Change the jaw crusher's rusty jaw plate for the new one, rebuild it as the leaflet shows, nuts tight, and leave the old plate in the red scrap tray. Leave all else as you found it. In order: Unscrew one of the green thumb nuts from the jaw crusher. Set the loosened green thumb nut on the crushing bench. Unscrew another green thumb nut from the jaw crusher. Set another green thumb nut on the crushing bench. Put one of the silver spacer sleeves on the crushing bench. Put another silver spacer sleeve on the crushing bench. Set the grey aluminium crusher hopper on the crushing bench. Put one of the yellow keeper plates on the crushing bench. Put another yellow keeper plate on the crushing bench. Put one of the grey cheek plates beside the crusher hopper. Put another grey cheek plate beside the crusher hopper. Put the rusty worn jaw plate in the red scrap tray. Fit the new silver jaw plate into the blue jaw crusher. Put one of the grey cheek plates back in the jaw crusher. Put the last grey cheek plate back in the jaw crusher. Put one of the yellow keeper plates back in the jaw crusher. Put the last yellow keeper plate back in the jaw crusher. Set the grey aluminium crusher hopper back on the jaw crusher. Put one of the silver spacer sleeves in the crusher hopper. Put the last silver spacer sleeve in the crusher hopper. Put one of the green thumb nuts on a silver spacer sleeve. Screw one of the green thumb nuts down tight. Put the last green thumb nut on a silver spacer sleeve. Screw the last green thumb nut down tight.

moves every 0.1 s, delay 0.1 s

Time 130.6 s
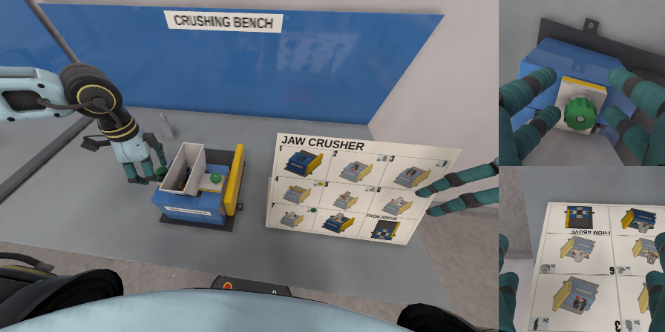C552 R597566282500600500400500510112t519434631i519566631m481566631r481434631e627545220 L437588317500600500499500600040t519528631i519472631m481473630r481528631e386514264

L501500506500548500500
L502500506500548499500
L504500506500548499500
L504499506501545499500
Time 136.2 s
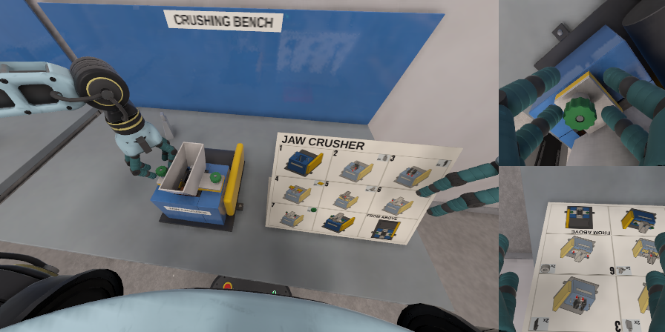C552 R597566282500600500400500510112t519434631i519566631m481566631r481434631e627545220 L439588321500600500575500567031t519523631i519477631m481476631r481524631e386517268

Lt500496500i500504500m500505500r500496500
Lm500499500r500496500
Li500503499m500503499
Lt500495498i500509497m500509497r500492498
L499500498500491500500t500491496i500515494m500517494r500486495
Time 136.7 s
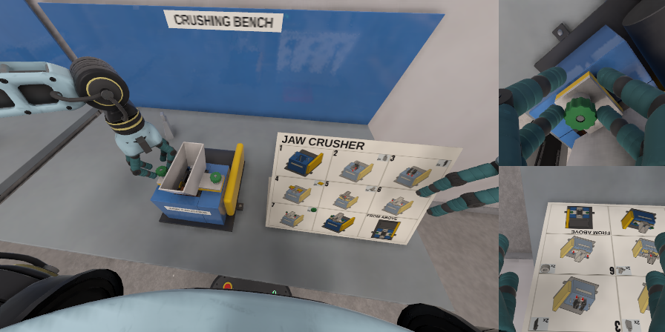C552 R597566282500600500400500510112t519434631i519566631m481566631r481434631e627545220 L439588321500600500575500567022t519519631i519481631m481477631r481521631e386517268

L496499496500477500500t500489496i500517493m500520493r500483493
L496499494500463500500t500493498i500511496r500484494e497500493
L496499493500456500500t500508503i500489504m500503501r500500501
L497499492500453500500i500485506
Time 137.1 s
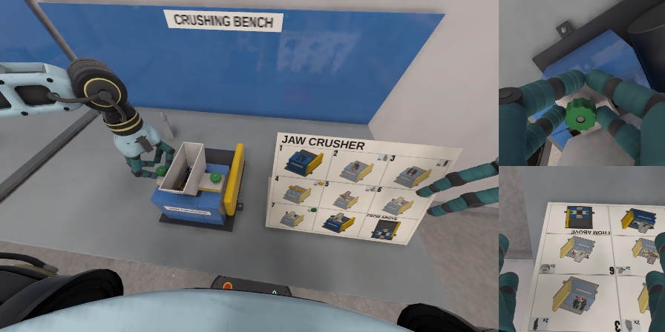C552 R597566282500600500400500510112t519434631i519566631m481566631r481434631e627545220 L438588320500600500554500584000t519510627i519496625m481479630r481519630e385517266

L498499492500452500500t500508503m500504501
L499500492500452500500m500505500
L500501492500452500500r500498500
L501501492500452500500i500499500m500505499
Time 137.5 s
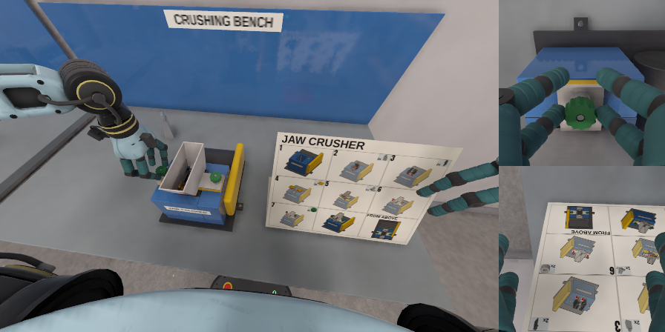C552 R597566282500600500400500510112t519434631i519566631m481566631r481434631e627545221 L437588318500600501501499600022t519519631i519481631m481478632r481520631e386514264

L502501492500452500500m500506498
L502500494500460500500
L501500496500475500500m500506498r500498500
Lm500506498r500497500
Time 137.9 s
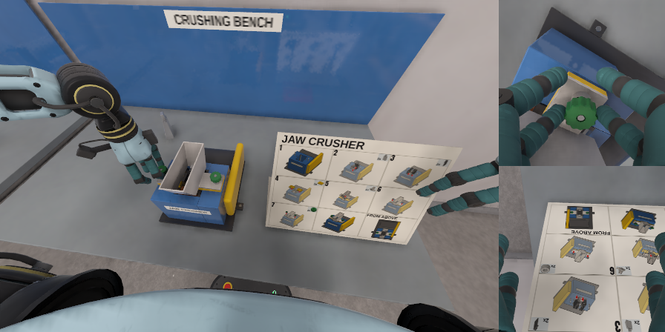C552 R597566282500600500400500510112t519434631i519566631m481566631r481434631e627545221 L438588316500600501452499588022t519519631i519481631m481479632r481520632e388510262

L500500500m500507498
Lr500497499
Lm500508498
L499500500500502500500t500506500i500494500m500502498r500503499
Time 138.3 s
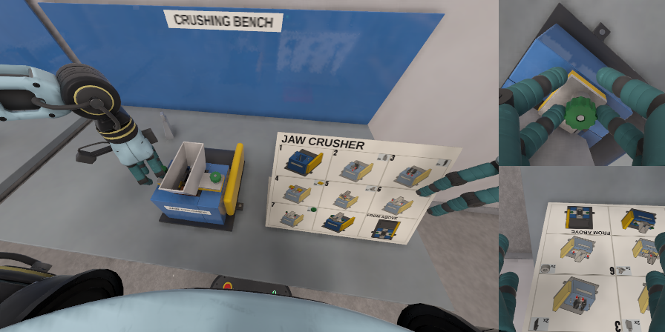C552 R597566282500600500400500510112t519434631i519566631m481566631r481434631e627545221 L438588315500600501447499585022t519519631i519481631m481479632r481520632e388510262

L498500502500516500500t500509500i500491500m500498498r500508499
L497500504500531500500m500496498r500509499
L497500506500542500500m500496498r500506500
L498500507500547500500m500496500
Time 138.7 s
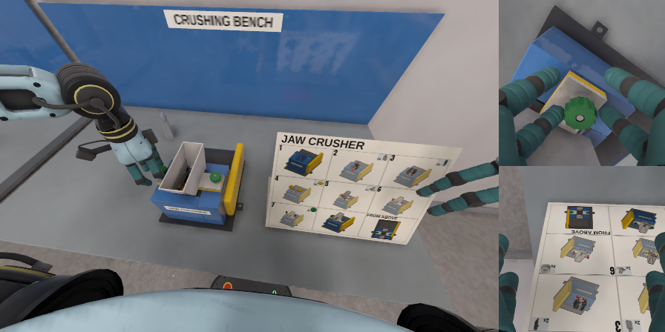C552 R597566282500600500400500510112t519434631i519566631m481566631r481434631e627545221 L437588316500600501466500594038t519527631i519473631m481476630r481527631e387512263

L499499507500548500500m500496501
L500499507500549500500
L501499507500549500500
L502499507501549500500
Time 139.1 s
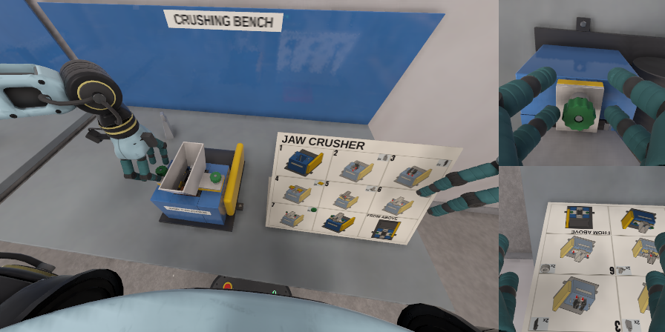C552 R597566282500600500400500510112t519434631i519566631m481566631r481434631e627545221 L437588319500600500521500598040t519528631i519472631m481472631r481528631e386515265

L503500506501548500500
L504500505500546500500
L503500503500533500500
hold
